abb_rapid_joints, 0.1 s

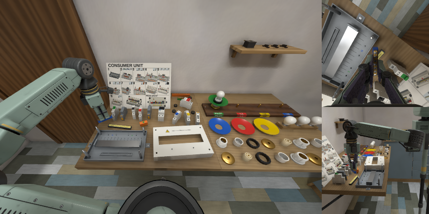R joints -89 104 77 100 74 99 43, 617 293 117, 0 0 -100, 84 55 0, 7. Torso joints 580. Base. Head 0 42. Camera 240 0 516, 74 0 -67, 0 -100 0
MoveAbsJ [-89.1,104.2,77.4,100.4,73.6,99.3,42.5], vmax, fine, tool0;
g_MoveTo 7.2;
Set_torso [579.6];
Set_base [0.0,0.0,0.0];
Set_head [0.1,42.0];

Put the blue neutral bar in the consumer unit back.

MoveAbsJ [-90.4,103.0,76.7,103.3,74.1,99.5,49.0], vmax, fine, tool0;
g_MoveTo 0.3;
Set_base [-0.1,0.0,0.0];
